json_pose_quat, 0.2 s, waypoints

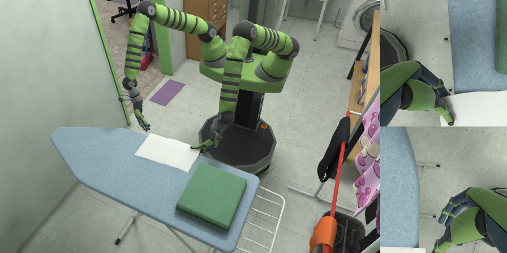R 662 -327 886, 41 78 -47, -22 -41 -88, 54, tips 15 6 146, 23 76 144, 6 76 144. L 690 -26 882, 41 -78 -47, 22 -42 88, 3, tips 15 -27 146, 24 -44 145, 6 -46 144. Camera 1446 379 1969, -59 -33 -73, -44 89 -5
{"right": {"position": [0.662, -0.327, 0.886], "rotation": [0.501, -0.831, 0.208, -0.123], "gripper": 0.054, "thumb": [0.015, 0.006, 0.146], "index": [0.023, 0.076, 0.144], "middle": [0.006, 0.076, 0.144]}, "left": {"position": [0.690, -0.026, 0.882], "rotation": [0.498, 0.833, 0.205, 0.124], "gripper": 0.003, "thumb": [0.015, -0.027, 0.146], "index": [0.024, -0.044, 0.145], "middle": [0.006, -0.046, 0.144]}}

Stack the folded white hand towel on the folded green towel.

{"right": {"rotation": [0.501, -0.831, 0.206, -0.123], "gripper": 0.055}, "left": {"position": [0.687, -0.020, 0.882], "rotation": [0.499, 0.833, 0.205, 0.124], "gripper": 0.000, "thumb": [0.016, -0.041, 0.145], "index": [0.021, -0.035, 0.140], "middle": [0.006, -0.041, 0.142]}}
